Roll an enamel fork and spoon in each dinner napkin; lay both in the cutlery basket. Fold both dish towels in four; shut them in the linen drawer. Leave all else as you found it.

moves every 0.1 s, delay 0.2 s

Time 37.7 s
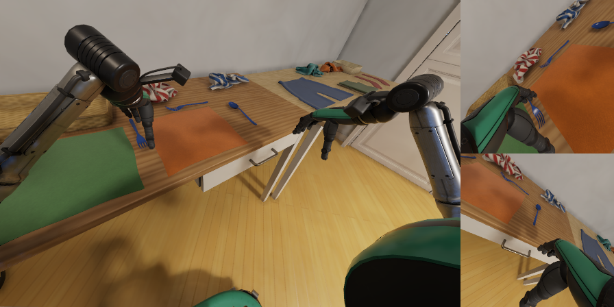C544 R571569340500600500460500592096t515488623i521606624m504606625r487607622l472604602e619571263 L456570337500600500540500408096t515512623i521394624m504394625r487393622l472396602e420565256 E476530

hold
E509500
E533500
E567501
E601501
E625501
E634501
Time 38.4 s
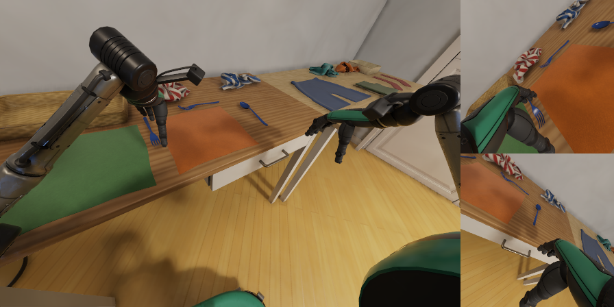C545 R581569333500600500469500595096t515488623i521606624m504606625r487607622l472604602e622571252 L467569341500600500531500405096t515512623i521394624m504394625r487393622l472396602e423565265 E482530

E625501
E601501
E564500
hold
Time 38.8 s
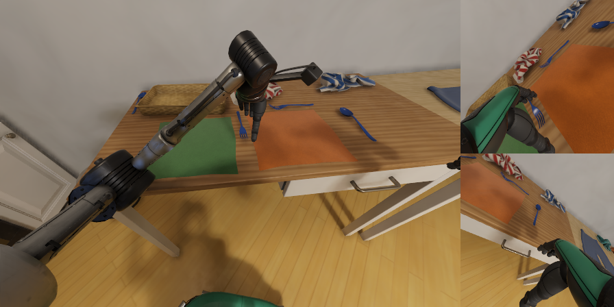C546 R622569283500600500519500598096t515488623i521606624m504606625r487607622l472604602e618571192 L525570345500600500481500402096t515512623i521394624m504394625r487393622l472396602e450565299 E512530

hold
hold
hold
hold
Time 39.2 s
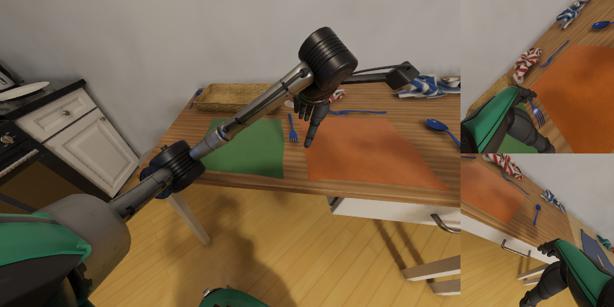C545 R630570257500600500539500592096t515488623i521606624m504606625r487607622l472604602e608572169 L549570338500600500461500408096t515512623i521394624m504394625r487393622l472396602e466566309 E525530

hold
R500499500 L500499500
R500496500 L500496500
R499491499e499495501 L499490499e502495494
R499484499501500500500e497489501 L499483499501500500500e503489490
R499478499e497481500 L500476498e502481487
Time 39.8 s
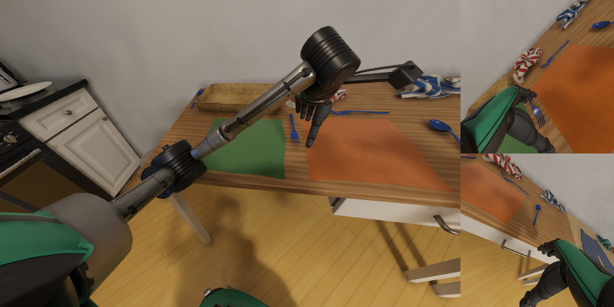C545 R631570257500600500539500592096t515488623i521606624m504606625r487607622l472604602e608572169 L550570338500600500461500408096t515512623i521394624m504394625r487393622l472396602e467566309 E525530

R499476498e499477499 L499475498e502478488
R500471499500500499500e501474500 L500471499e503475489
R500474500e500475499 L500475501e501476490
R500478501e499476498 L500478501e500477490
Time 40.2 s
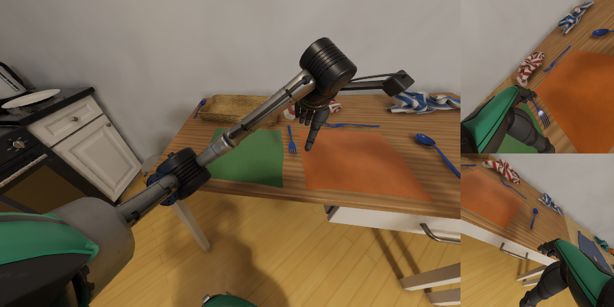C542 R632571260500600501540499592096t515488623i521606624m504606625r487607622l472604602e609574173 L552570342500600501460501408096t515512623i521394624m504394625r487393622l472396602e471568310 E525530

R500480500e498477498 L499480500e499478490
R500478500e499476498 L500478499e499477490
R500477500e499476498 L500478500e499476491
R500477500e499475498 L500478500e500477491
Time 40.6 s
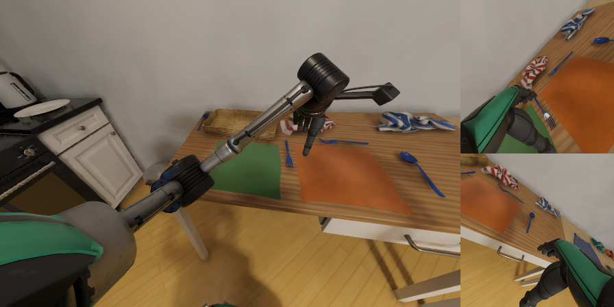C540 R635572265500600501540499592096t515488623i521606624m504606625r487607622l472604602e611575177 L554572347500600501460501408096t515512623i521394624m504394625r487393622l472396602e474570311 E525530

R500479500e498477498 L500480500e499478491
R500480500e498477498 L500479500e500477492
R500479500e499477498 L500479500e500477492
R500478500e499476498 L500478500e500478492
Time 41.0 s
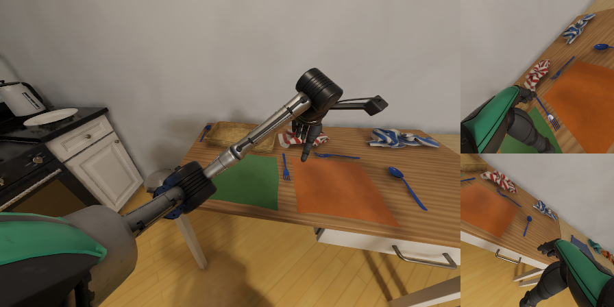C537 R637574269501600501541499591096t515488623i521606624m504606625r487607622l472604602e612576181 L557574351500600501459501409096t515512623i521394624m504394625r487393622l472396602e476571312 E525530

R500479500e499477499 L500480500e500478492
R500479500e499477499 L500480500e500478492
R500479500e499477499 L500479500e501478492
R500478500500500500500e499477499 L500479500e502478492
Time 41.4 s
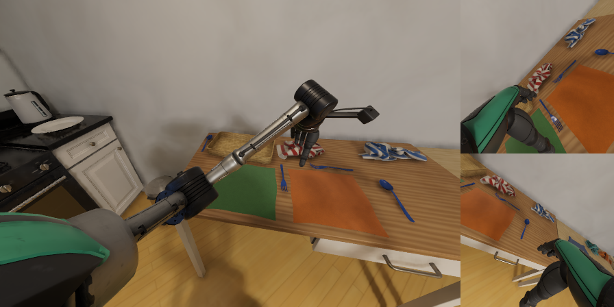C535 R639575273500600501541499591096t515488623i521606624m504606625r487607622l472604602e613577184 L559576355500600501459501409096t515512623i521394624m504394625r487393622l472396602e478572313 E525530

R500479500e499477500 L500480501e502479492
R500481501e499478500 L500481501e502480492
R500484501e497481499 L500485500e501482492
R500490500e497486500 L500490500499500500500e501487492
